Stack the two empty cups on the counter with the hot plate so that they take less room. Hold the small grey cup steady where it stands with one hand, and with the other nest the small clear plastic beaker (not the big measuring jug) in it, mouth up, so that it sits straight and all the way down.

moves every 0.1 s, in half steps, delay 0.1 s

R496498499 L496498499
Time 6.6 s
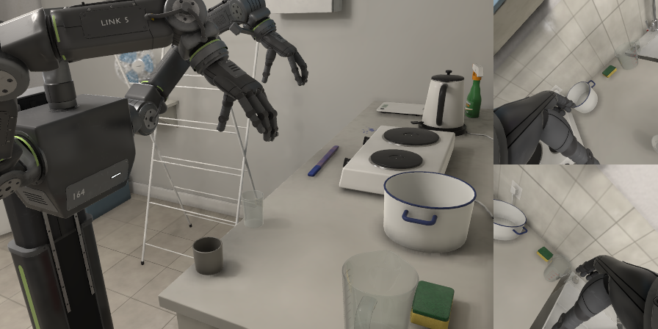C522 R499550424500600500587500451080t513490603i518589604m503590605r489590602l476588586e405516416 L522550522500600500413500549081t513510603i518411604m503410605r489410602l476412586e460529592

R492508501504500499500 L495504497498502494500
R482520502511498494500 L494514494494504489500
R472538503520498490500 L491530490489506478500
R459554505527496487500 L488542487483508472500
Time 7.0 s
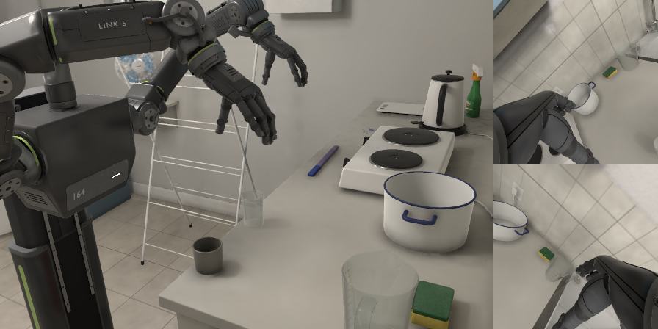C522 R497553425502600505587500451080t513490603i518589604m503590605r489590602l476588586e402516412 L522552521505600497414506550081t513510603i518411604m503410605r489410602l476412586e459532595

R453564504533496485500 L484552484478512465500
R450570508537494484500e442530430 L486558481476514464500
R450574508537494484500 L485564480476516464500
R451574509537494484500 L483570478475516466500
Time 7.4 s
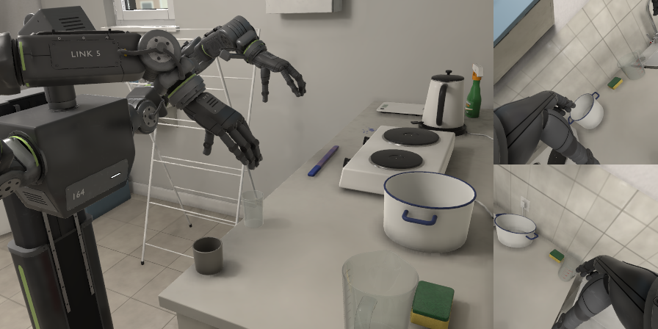C522 R490565427511596524589501454080t513490603i518589604m503590605r489590602l476588586e392521400 L521562518525595483421530554081t513510603i518411604m503410605r489410602l476412586e461549604

R451576509537494484500 L479580475475518466500
R452574509538494486500 L478590469475520468500e536756482
R452576509538494486500e456572434 L476602464479522475500e511740467
R453576511538494486500e457584436 L473612462486524483500e477688467
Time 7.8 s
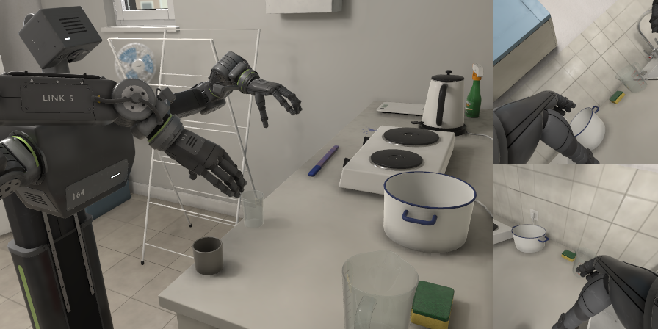C522 R483577429519588544590502457080t513490603i518589604m503590605r489590602l476588586e384530390 L518576513539586466436552556081t513510603i518411604m503410605r489410602l476412586e466588604

R453576511537496484500e458596436 L468614464497524497500
R453576511537496484500 L461610464509526510500
R456578512537496484500 L460598467521524521500
R458578513537494484500 L460584473529522526500
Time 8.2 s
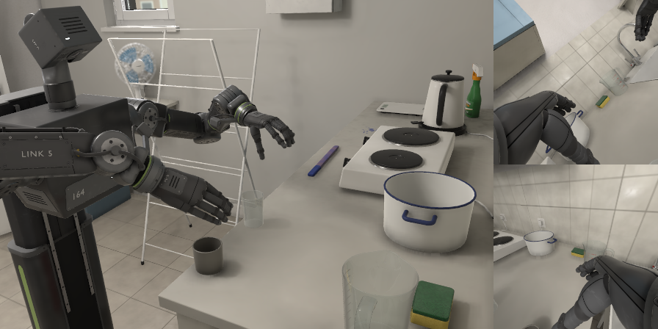C522 R476590432525574562592502460080t513490603i518589604m503590605r489590602l476588586e376545380 L512595507532587463444549566081t513510603i518411604m503410605r489410602l476412586e462602602

R459580517537494484500 L460568479534518527500
R462580518537494484500 L456554487536516526500
R462582520537494484500 L454544494536514526500
R467582521537494484500 L452538501536512526500
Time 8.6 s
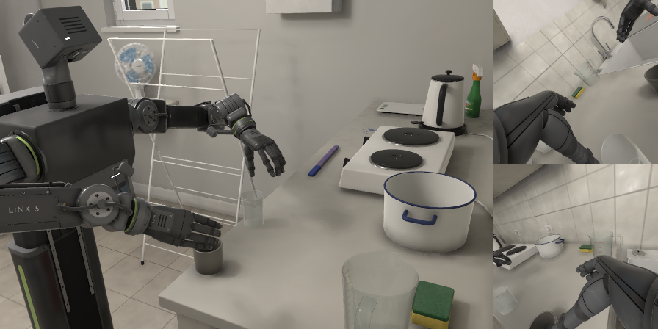C522 R470601435529559576593502463080t513490603i518589604m503590605r489590602l476588586e372557376 L506606504517596477445529578081t513510603i518411604m503410605r489410602l476412586e466594602

R474576523533494485500 L459536503535512524500e536500469
R482566523529496486500 L472536503532512521500e535508466
R488548516520498491500 L484530503524510515500e527506473
Le517504482
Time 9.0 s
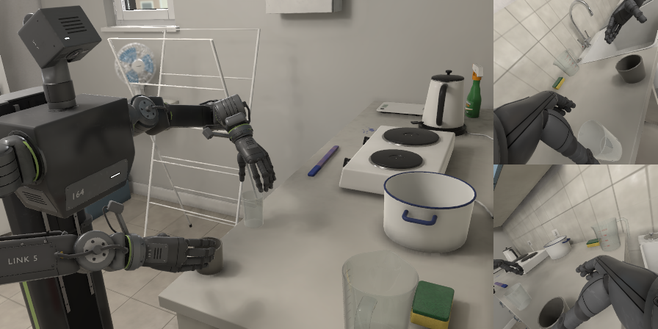C522 R467614439531540587594500467080t513490603i518589604m503590605r489590602l476588586e367580375 L499613505502600497448503586081t513510603i518411604m503410605r489410602l476412586e473592597

R497510503506500498500
hold
R499500503
hold
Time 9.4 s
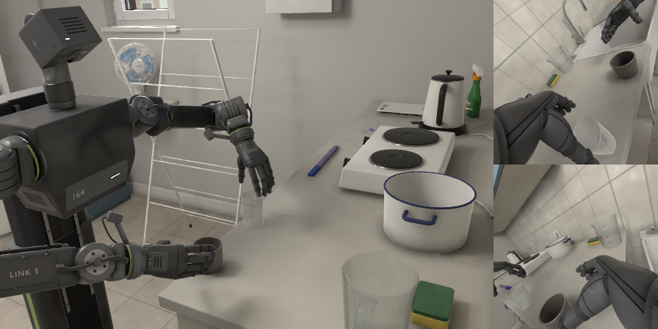C522 R466615439531537588594500467080t513490603i518589604m503590605r489590602l476588586e367582375 L499614505500600500449500586081t513510603i518411604m503410605r489410602l476412586e474592596

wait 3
R496498501 L496498501502500499500
hold
R496498501 L496498501
L496498501500500500500
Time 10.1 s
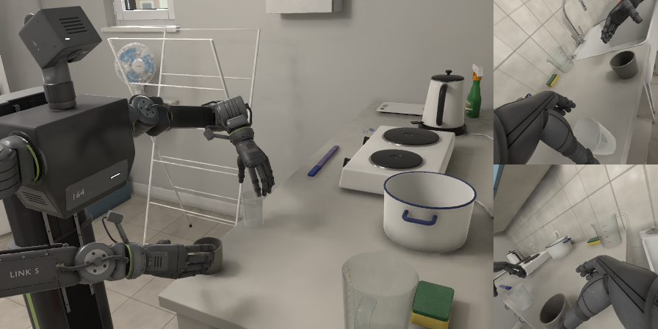C522 R466615439531537588594500467080t513490603i518589604m503590605r489590602l476588586e367582375 L499614505500600500449500586081t513510603i518411604m503410605r489410602l476412586e474593596

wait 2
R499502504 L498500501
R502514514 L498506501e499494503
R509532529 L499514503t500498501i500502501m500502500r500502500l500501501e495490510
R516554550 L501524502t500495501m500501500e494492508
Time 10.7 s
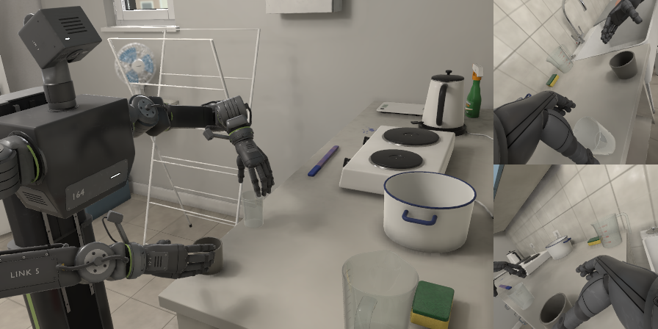C522 R466616440531537588594500467080t513490603i518589604m503590605r489590602l476588586e367583375 L498614505500600500449500586081t513510603i518411604m503410605r489410602l476412586e474592596

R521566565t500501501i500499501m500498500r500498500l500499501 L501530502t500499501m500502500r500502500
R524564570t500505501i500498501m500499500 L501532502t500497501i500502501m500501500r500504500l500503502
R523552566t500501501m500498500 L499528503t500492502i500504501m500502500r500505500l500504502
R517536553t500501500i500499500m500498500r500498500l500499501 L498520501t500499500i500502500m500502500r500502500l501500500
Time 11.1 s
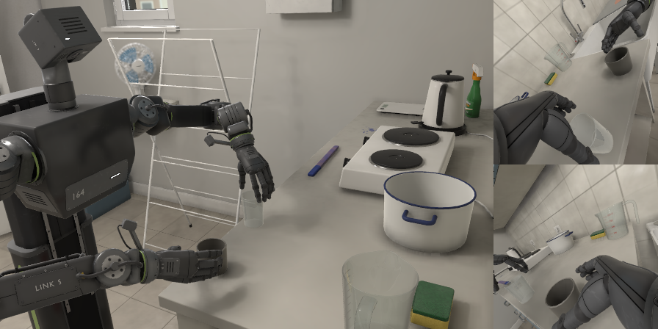C522 R471627451530537588594500467080t513493604i518587605m503589605r490588602l476587586e374602380 L499619506500600500449500586081t513507604i518414605m503412605r490414602l476415587e472591598

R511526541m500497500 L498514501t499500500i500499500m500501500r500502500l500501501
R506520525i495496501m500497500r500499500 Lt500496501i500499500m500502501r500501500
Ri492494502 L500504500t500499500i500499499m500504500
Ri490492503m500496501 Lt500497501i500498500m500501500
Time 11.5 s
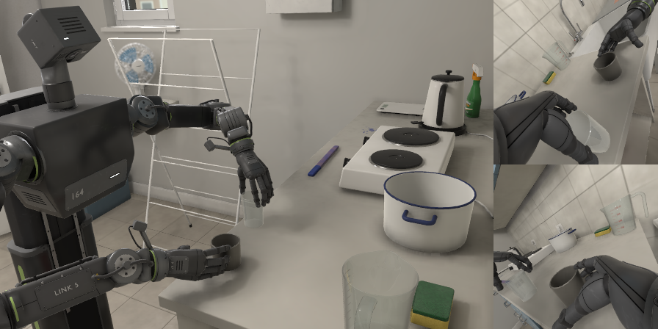C522 R473629457532537587594498466080t513492604i527591603m503588605r490586602l477585587e376609383 L499622506500600500449500586074t513502606i518417606m503415606r490417602l476416588e472592598

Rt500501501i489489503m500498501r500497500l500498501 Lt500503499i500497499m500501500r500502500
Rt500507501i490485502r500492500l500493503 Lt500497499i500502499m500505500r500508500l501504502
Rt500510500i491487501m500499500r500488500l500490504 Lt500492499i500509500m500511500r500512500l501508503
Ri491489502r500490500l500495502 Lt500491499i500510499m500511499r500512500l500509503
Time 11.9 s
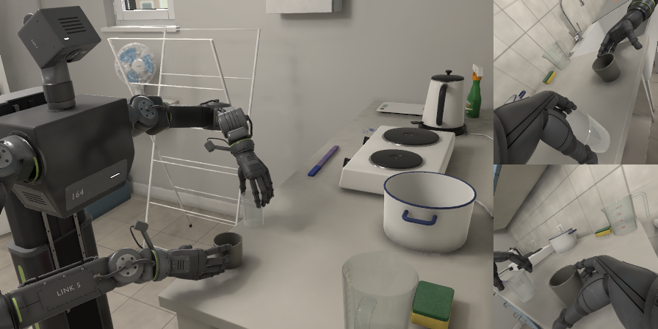C522 R473629457532537587594497466080t513495605i527589604m503587605r490583602l477581589e376609383 L499622506500600500449500586072t513502605i518417606m503418606r490420602l476418589e472592598

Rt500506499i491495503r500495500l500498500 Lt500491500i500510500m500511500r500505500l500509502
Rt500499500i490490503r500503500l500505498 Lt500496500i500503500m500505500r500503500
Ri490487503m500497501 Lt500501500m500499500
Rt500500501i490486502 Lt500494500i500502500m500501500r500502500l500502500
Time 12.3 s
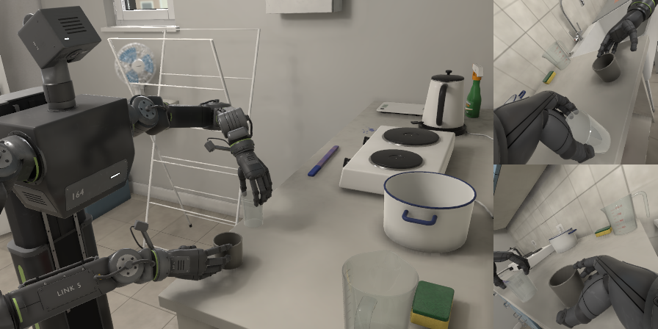C522 R473630457532537587594497466073t513503605i527589604m503587605r490576602l478574592e377609383 L499622506500600500449500586054t513495605i517428606m503428606r490431602l477429592e472592598

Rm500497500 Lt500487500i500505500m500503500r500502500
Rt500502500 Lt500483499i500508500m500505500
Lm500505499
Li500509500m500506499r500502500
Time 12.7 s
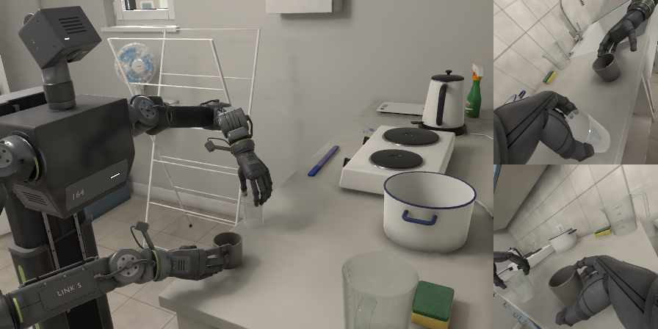C522 R473630457532537587594497466070t513504606i527588603m503585605r490578602l478576591e377609383 L499622506500600500449500586052t513493605i518428606m503427605r490432602l477431592e472592598

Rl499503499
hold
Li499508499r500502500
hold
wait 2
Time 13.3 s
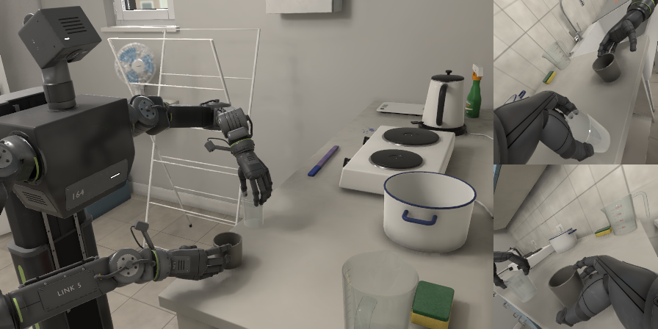C522 R473630457532537587594497466070t513504606i527588603m503585605r490578602l477577591e377609383 L499622506500600500449500586052t513493605i517428605m503427605r489433602l477431592e472592598

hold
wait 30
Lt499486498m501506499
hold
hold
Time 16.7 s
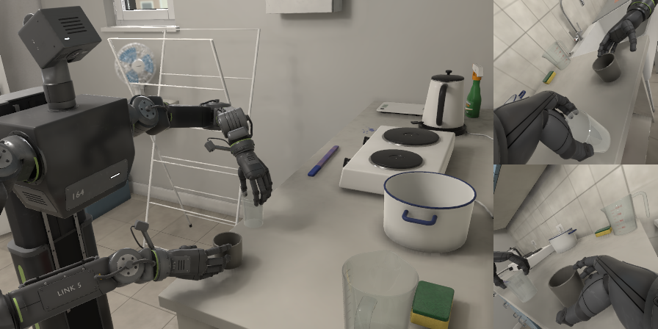C522 R473630457532537587594497466070t513504606i527588603m503585605r490578602l477578591e377609383 L499622506500600500449500586052t512493604i517429605m503428605r489433602l477431592e472592598

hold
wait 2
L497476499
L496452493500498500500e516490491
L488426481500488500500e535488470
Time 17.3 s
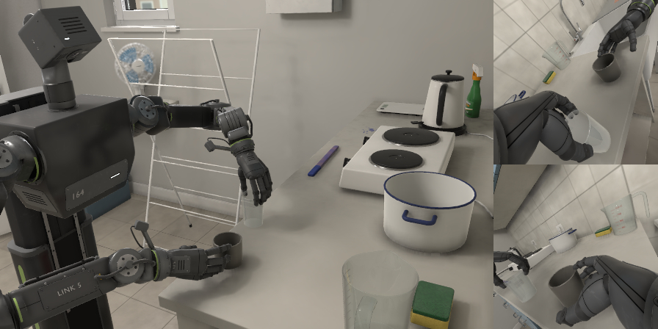C522 R473630457532537587594497466070t513504606i527588603m503585605r490578602l477578591e377609383 L499620506500600500449500586052t512493604i517429605m504428605r489433602l477431592e473591597

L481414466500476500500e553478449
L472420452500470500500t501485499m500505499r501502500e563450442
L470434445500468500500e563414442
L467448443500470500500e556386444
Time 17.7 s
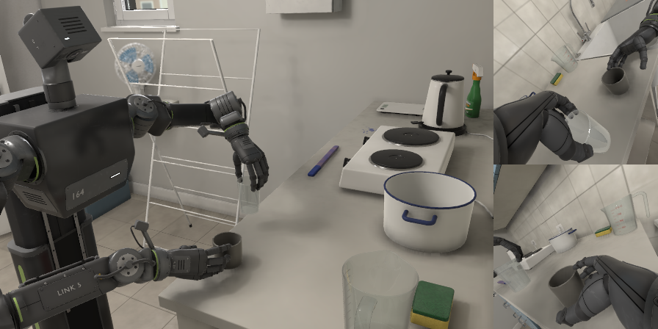C522 R473630457532537587594497466070t513504606i527588603m503585605r490578602l477578591e377609383 L495607500500600500439500579052t512493604i517429605m503428605r490433602l477431592e483584589

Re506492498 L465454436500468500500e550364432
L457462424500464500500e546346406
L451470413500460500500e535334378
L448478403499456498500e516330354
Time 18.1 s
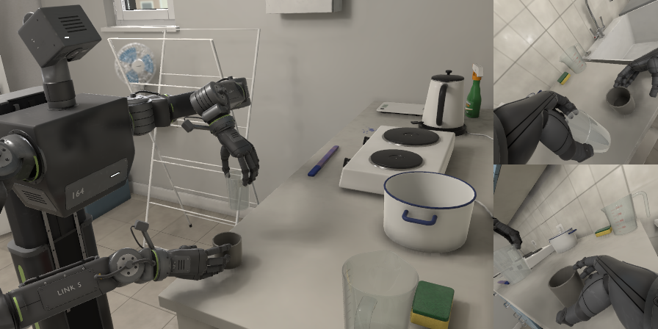C522 R473630457532537587594497466070t513504606i527588603m503585605r490578602l477578591e377609383 L489600488499600500425499566052t512493604i517429605m503428605r490433602l477431592e491560574

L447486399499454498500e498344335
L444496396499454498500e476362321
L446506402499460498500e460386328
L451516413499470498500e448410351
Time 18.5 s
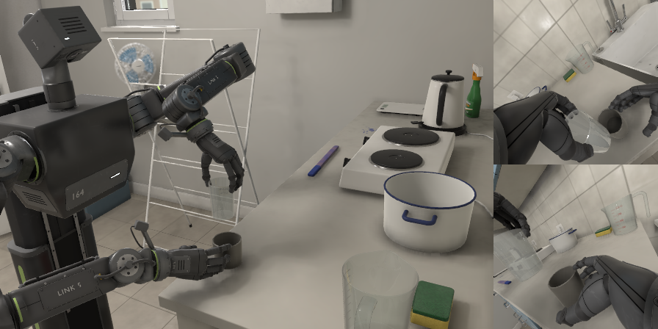C522 R473630457532536587594497467070t513504606i527588603m503585605r490578602l477578591e377609383 L480598470500600500410500544052t512493604i517429605m503428605r490433602l477431592e488536545

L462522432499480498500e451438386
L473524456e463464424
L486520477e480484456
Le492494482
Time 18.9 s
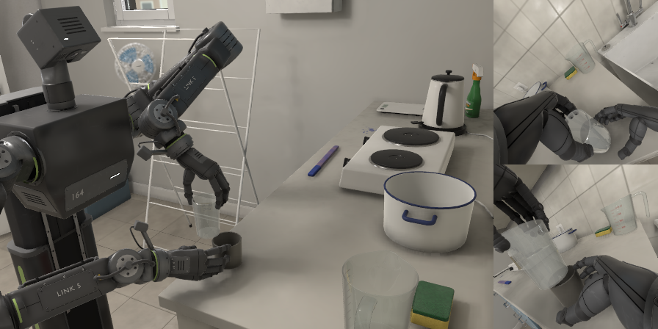C522 R473630457532536587594497467069t513504606i527588603m503585605r490578602l477578591e377609383 L474601460500600501406500533052t512493604i517429605m503428605r490433602l477431592e482528531

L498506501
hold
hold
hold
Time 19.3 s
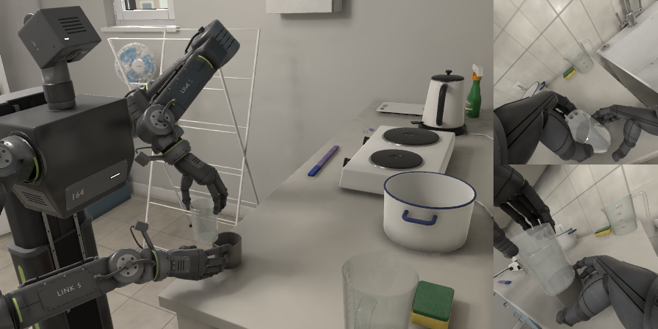C522 R473630457532537587594497466069t513504606i527588603m503585605r490578602l477578591e377609383 L473603458500600500406500533052t512493604i517429605m503428605r490433602l477431592e481527528

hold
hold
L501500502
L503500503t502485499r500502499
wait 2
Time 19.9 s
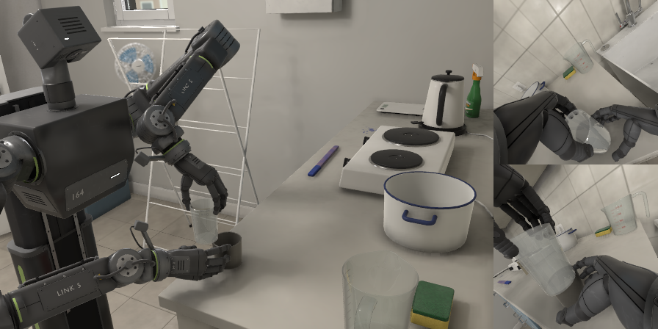C522 R473630457532537587594497466069t513504606i527588603m503585605r490578602l477578591e377609383 L473603458500600500406500533052t513493604i517429605m503428605r490433602l477431592e481527528

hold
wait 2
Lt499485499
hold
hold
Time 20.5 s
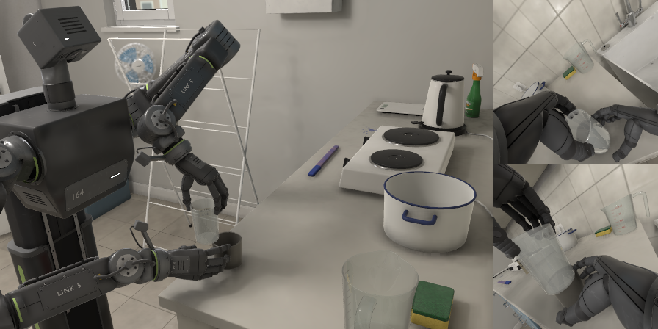C522 R473630457532537587594497467069t513504606i527588603m503585605r490578602l477578591e377609383 L473603459500600500406500533052t514493604i517429605m503428605r490433602l477431592e481527528

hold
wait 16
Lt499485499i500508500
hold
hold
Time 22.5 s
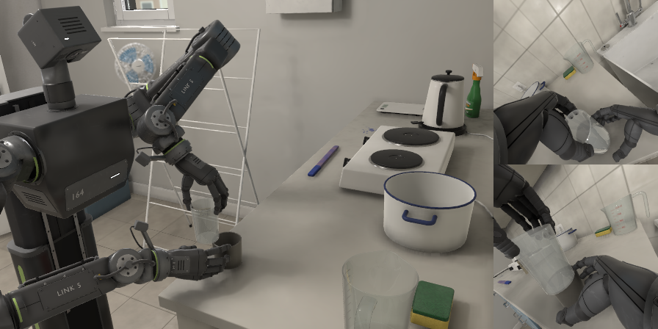C522 R473630457532537587594497466069t513504606i527588603m503585605r490578602l477578591e377609383 L473603459500600500406500533052t513493604i518429605m503428605r490433602l477431592e481527528

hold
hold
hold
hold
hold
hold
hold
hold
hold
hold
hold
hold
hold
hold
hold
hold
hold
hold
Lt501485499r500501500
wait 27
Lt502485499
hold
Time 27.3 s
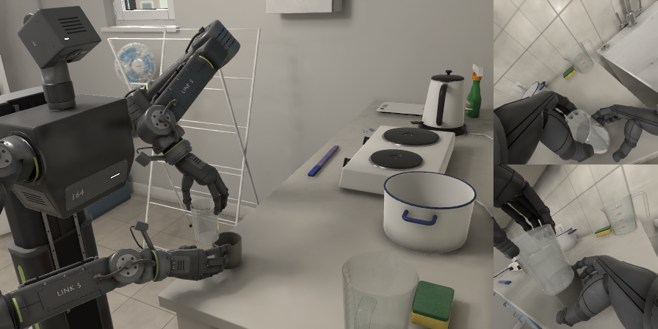C522 R473630457532537587594497466069t513504606i527588603m503585605r490578602l477578591e377609383 L473603459500600500406500533052t513493604i518429605m503428605r490433602l477431592e481527528

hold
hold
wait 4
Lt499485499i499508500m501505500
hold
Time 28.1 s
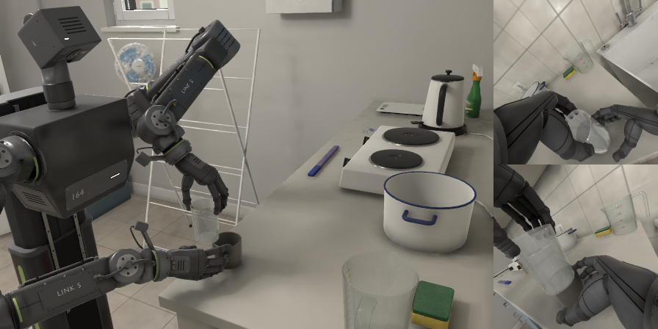C522 R473630457532537587594497466069t513504606i527588603m503585605r490578602l477578591e377609383 L473603459500600500406500533052t514493605i518429606m503428605r490433602l477431592e481527528

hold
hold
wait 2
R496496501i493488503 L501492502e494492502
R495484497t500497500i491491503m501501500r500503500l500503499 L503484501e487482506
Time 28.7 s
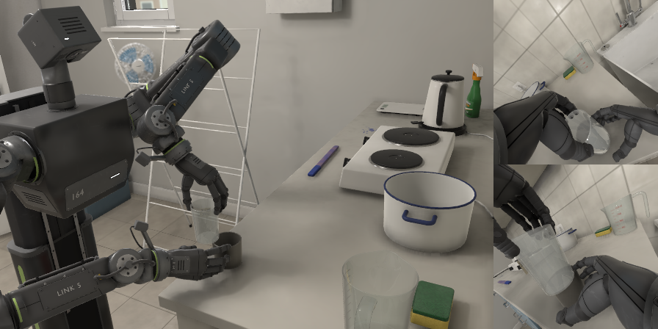C522 R473630457532537587594497466069t513504606i527588603m503585605r490578602l477578591e377609383 L473603459500600500406500533052t513493605i517429606m504428605r490433602l477431592e481527528

R500476487t500491499i491497502m501503500r500507500l500507497 L509474501e478470511
R507476481t500487498i493503500m500505500r500510500l500507497 L515470500e473466513
R522484478t500489498i496505499r500507500l500507496 L521474500e476470512
R537494484r500505500l499505497 L523482499e482478510
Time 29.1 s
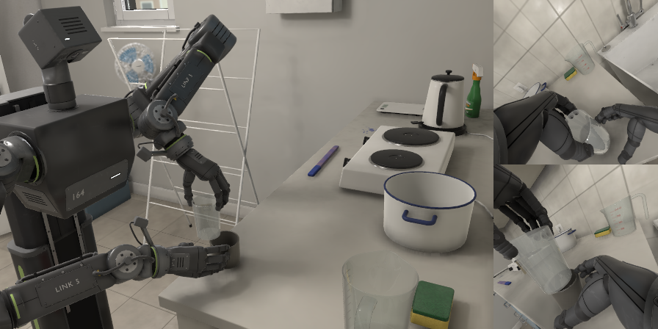C522 R473627455531537587594500467078t513496605i519586605m504587605r490585602l477583588e377605381 L475600458500600500406500533052t513493605i517429606m504428605r490433602l477431592e478523530

R543508503m500501500 L521490500e494490506
R541520523 L517496501e499498503
R531524538 L509498501
R522524543t500501501i500498501m500498500r500498500l500501500
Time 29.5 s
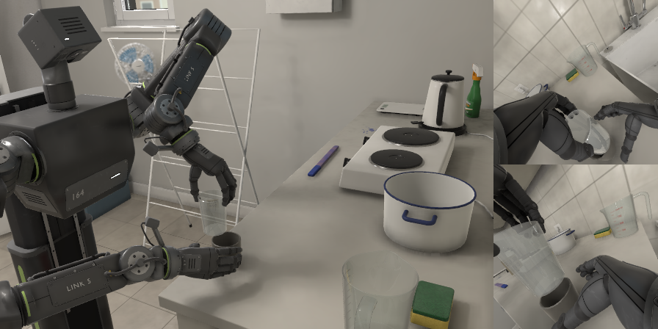C522 R480627454531537588594500467080t513490603i518589604m503589605r489590602l477586587e383604382 L479598458500600500406500533052t513493605i517429606m504428605r490433602l477431592e476521531

R515516539t500504501m500499500
R508510531t500501500m500498500
R504504520m500499500
hold
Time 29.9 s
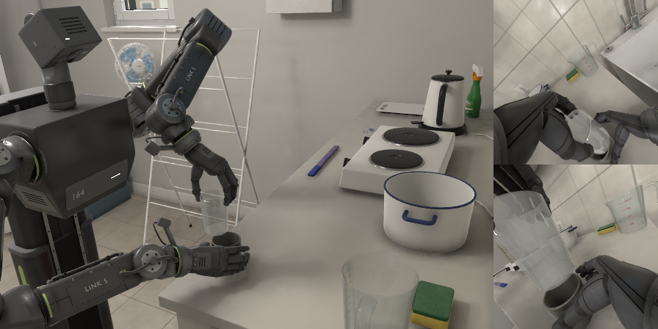C522 R483631461531537588594500467080t513492604i518587605m503588605r490588602l477586587e388610386 L479598458500600500406500533052t513493605i517429606m504428605r490433602l477431592e476521531

hold
R499500503
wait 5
L496498501
hold
hold
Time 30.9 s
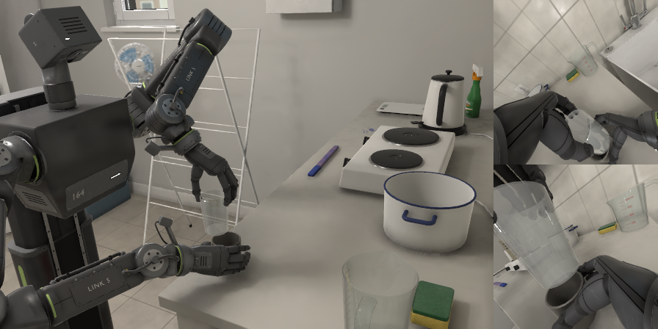C522 R484631462531537588594500467080t513491603i518587605m503588605r490588602l477586587e388611386 L479598458500600500406500533052t513493605i517429606m504428605r490433602l477431592e476521531

hold
R494498502t500503501i500498500m500497500r500498500
R492498502i500499500m500499500r500494500l500496502
R492498502t500508502i500497501m500498500
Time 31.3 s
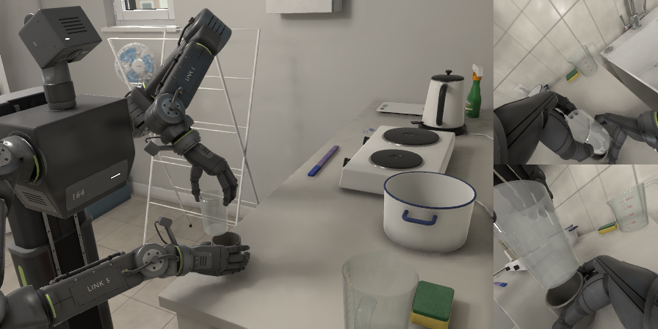C522 R483631462531537588594500467080t513492604i517584606m503586605r490586602l477586587e388611386 L479598458500600500406500533052t513493605i517429606m504428605r490433602l477431592e476521531

R494500502t500503500i500499499m500495500r500498500l500499501
Rt500507500i500495499m500490500r500494500l500497502
Rt500507500i500492499m500488500r500490500l500493503
Rt500507499i500492499m500495500r500496500l500491503
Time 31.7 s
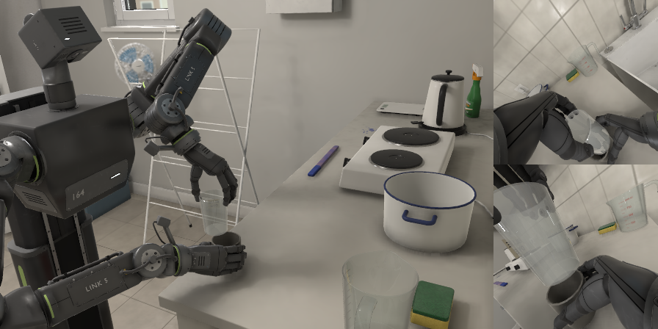C522 R483631462531537588594500467065t513500606i517579606m503578605r490579602l477582589e387611386 L479598458500600500406500533052t513493605i517429606m504428605r490433602l477431592e476521531

Rt500497499i500501500r500496500l500497501
Rt500502501i500500501r500497500l500497501
Rt501509502i500496501m500498500
Rt501515501i500490500m500494500r500496500l500496501
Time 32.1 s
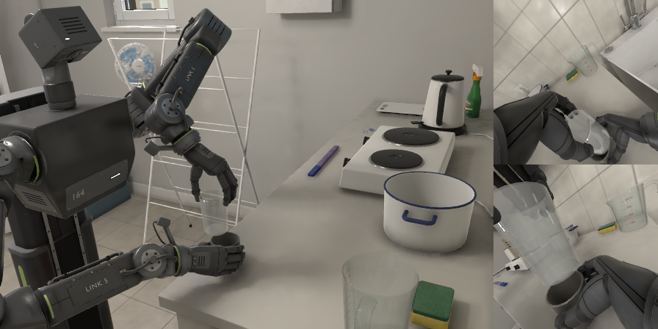C522 R483631462531537588594500467062t513501605i517576606m503576605r490573602l476574592e387611386 L479598458500600500406500533052t513493605i517429606m504428605r490433602l477431592e476521531

R498498501 L499500503
R494498495t500513500r500498500 L499504503
R488500489i500493500r500498500 L499510503
R482500483 L499518503
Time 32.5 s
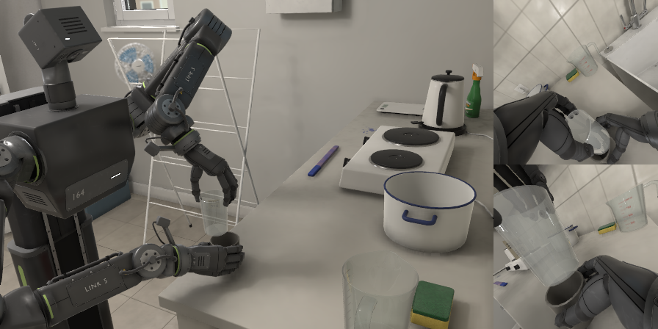C522 R482631461531537587594500467060t513501605i517575606m503574605r490572602l476572592e386611386 L479599458500600500406500533052t513493605i517429606m504428605r490433602l477431592e476521531

R479500479 L499522503
R481500481 L499524503
R484500484 L499520503
R489500491
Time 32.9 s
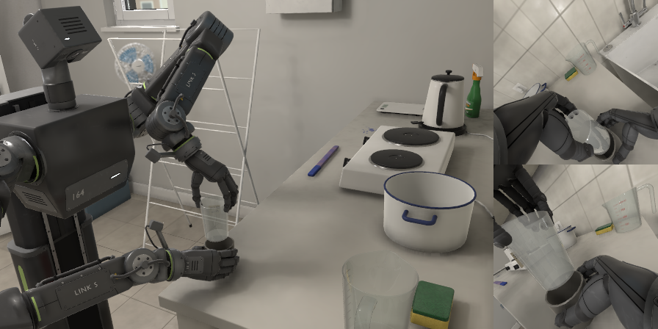C522 R479631458531537587594500467060t513501605i518575606m503574605r490571602l476572592e383609384 L479602458500600500406500533052t513493605i517429606m504428605r490433602l477431592e477522530

L499506503
hold
hold
Lm499505499r500501501
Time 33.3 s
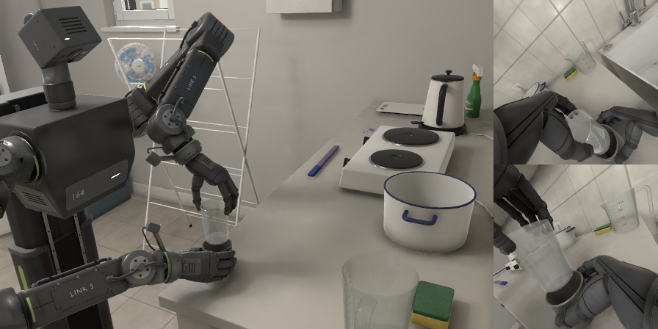C522 R478631457531537588594500467060t513501605i518575606m503574605r490571602l476572592e382608384 L479603458500600500406500533052t513493605i517429606m504428605r490433602l477431592e478523529

hold
L498502501
Rt499514500 L497510499
L497522499
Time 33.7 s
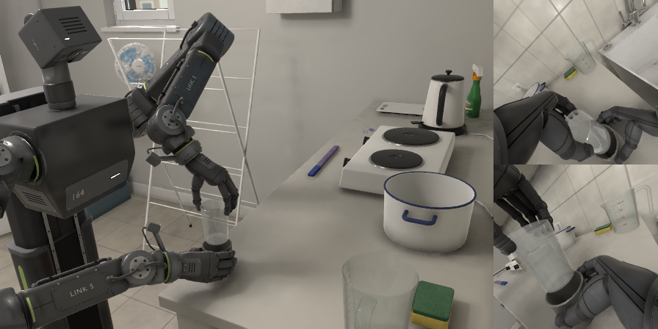C522 R478631457531537588594500467060t513501605i518575606m503574605r490571602l476572592e382608384 L479604458500600500406500533052t513493605i517429606m503428605r489433603l477431592e478523528

L498536501
L499546503e509518476
L499554503e510522474
L499554503e510524474
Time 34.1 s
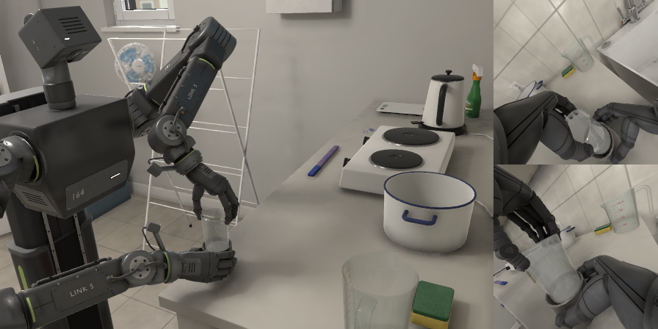C522 R478631457531537588594500467060t513501605i518575606m503574605r490571602l476572592e382608384 L479611457500600500406500533052t513493605i517429606m503428605r489433603l477431592e479526525

L499552503e513526475
L499542503e515526481
L499532503e517528488
L499522503e515526493
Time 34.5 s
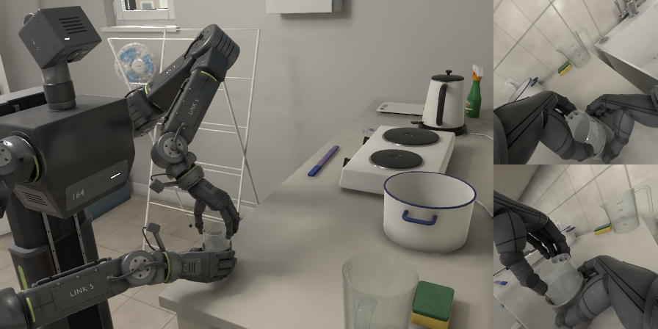C522 R478631457531537588594500467060t513501605i518575606m503574605r490571602l476572592e382608384 L479619457500600500406500533052t513493605i517429606m503428605r489433603l477431592e481530521

L499516503
hold
hold
hold
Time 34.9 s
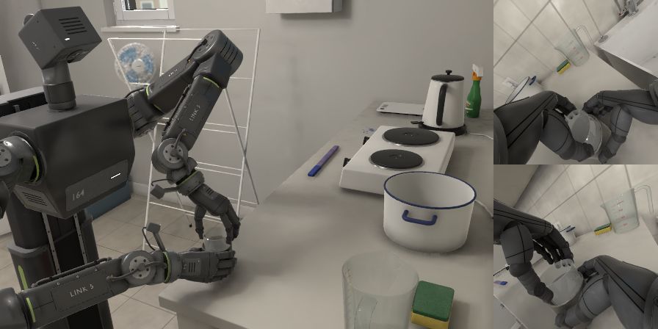C522 R478631457531537588594500467060t513501605i518575606m503574605r490572602l476572592e382608384 L479621457501600500406501533053t513494605i517428606m503428605r489433603l477431592e482532521

Lt500492500i500504500m501503500
Lt500501500i500501500m500501500r500501500
Li500499500m500499500r500499500l500499500
L499502503t500501500i500498500m500498500r500498500l500498500
Lt500501500i500497500m500497500r500497500
Lt500502500i500497500m500497500r500496500l500497500
Lt500507500i500493500m500493500r500488500l500490498
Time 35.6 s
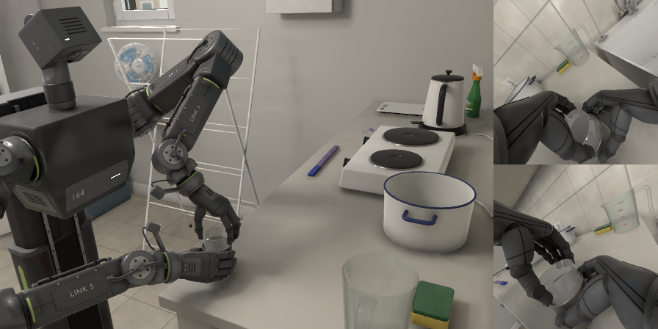C522 R478631457531537588594500467060t513501605i518575606m503574605r490572602l476572592e382608383 L479621457500600500406500533057t513496605i517426606m503425605r489430603l477429592e483533520

hold
Lr500492499l500493498
hold
Rt499507500i500496500m500498499r500499500 L499488503t500505500i500494500m501495500r500494499l500495498
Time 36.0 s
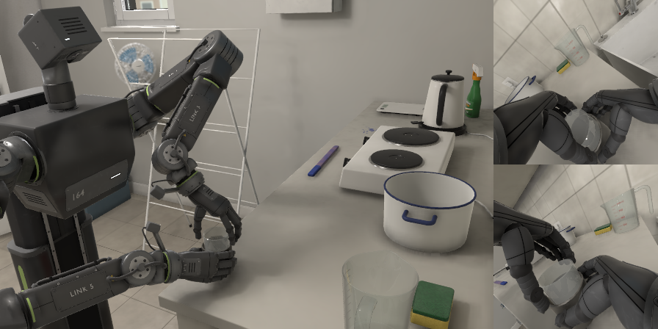C522 R478631457531537588594500467060t513501605i518575606m503574605r490572602l476572592e382608384 L479621457500600500406500533070t513502604i517420606m503419605r489419602l477419589e483533520

Rt500499500i500499500m500499500r500499500 L499468503t500508499i500492499m501491500r500491500l500494497
Ri500501500m500501500r500501500l500501500 L500440506i500493499l500494497
Rt500499500i500502500m500502500r500502500l501500500 L501412510m500496500
R495496491t500499500i500503500m500503500r500503500l500503500 L503396516e480450561
